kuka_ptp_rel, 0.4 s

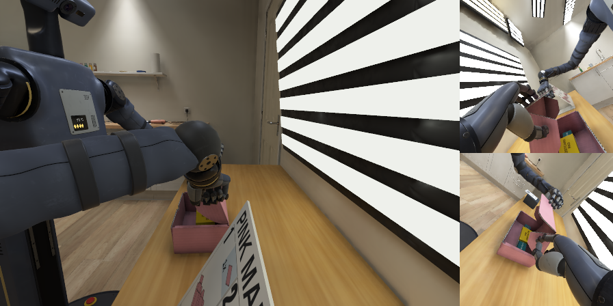R joints 54 57 -57 105 106 -65 -50, 473 -175 140, 1 14 -99, 8 99 14, 0, tips 33 78 94, 29 111 121, 5 40 64, -10 37 59, -22 37 55. L joints 23 43 -31 101 136 -57 -76, 451 83 182, -2 -83 -56, -12 56 -82, 61, tips 15 -10 124, 21 -86 125, 4 -85 125, -13 -80 122, -28 -82 109. Torso joints 657. Base. Camera 523 -605 376, 1 98 -22, 100 -1 2

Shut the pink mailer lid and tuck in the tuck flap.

R: PTP_REL {A1 -1.94, A2 1.33, A3 -0.44, A4 1.95, A5 -0.58, A6 1.97, A7 -0.30}
R: SET_index({index_x -0.3, index_y -1.1, index_z -0.1})
L: PTP_REL {A1 -5.05, A2 -0.24, A3 2.86, A4 3.05, A5 -1.87, A6 -0.03, A7 -9.28}
L: GRIP(60.3)
